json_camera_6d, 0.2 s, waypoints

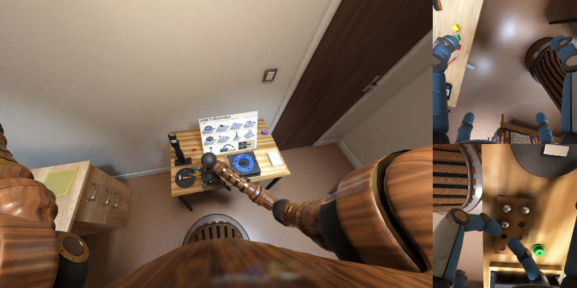R -39 237 964, -1 55 84, 49 -73 48, 23, tips 0 -21 163, 146 0 157, 0 22 163, -140 0 163. L -661 473 368, 0 54 84, 19 -82 53, 195, tips 0 110 179, 110 0 179, 0 -110 179, -110 0 179. Base. Camera 989, 0 -55 -84
{"right": {"position": [-0.039, 0.237, 0.964], "rotation": [-0.874, -0.409, 0.262, 0.486, -0.729, 0.482], "gripper": 0.023, "thumb": [0.000, -0.021, 0.163], "index": [0.146, 0.000, 0.157], "middle": [0.000, 0.022, 0.163], "ring": [-0.140, 0.000, 0.163]}, "left": {"position": [-0.661, 0.473, 0.368], "rotation": [-0.981, -0.160, 0.108, 0.193, -0.823, 0.534], "gripper": 0.195, "thumb": [0.000, 0.110, 0.179], "index": [0.110, 0.000, 0.179], "middle": [0.000, -0.110, 0.179], "ring": [-0.110, 0.000, 0.179]}, "base": [0.000, 0.000, 0.000]}

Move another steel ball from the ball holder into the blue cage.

{"right": {"position": [-0.040, 0.249, 0.983], "rotation": [-0.874, -0.409, 0.262, 0.485, -0.729, 0.483], "gripper": 0.023, "thumb": [0.000, -0.021, 0.163], "index": [0.147, 0.000, 0.157], "middle": [0.000, 0.022, 0.163], "ring": [-0.146, 0.000, 0.157]}, "left": {"position": [-0.661, 0.472, 0.368], "rotation": [-0.981, -0.160, 0.108, 0.193, -0.823, 0.534], "gripper": 0.195, "thumb": [0.000, 0.110, 0.179], "index": [0.110, 0.000, 0.179], "middle": [0.000, -0.110, 0.179], "ring": [-0.110, 0.000, 0.179]}, "base": [0.000, 0.000, 0.000]}
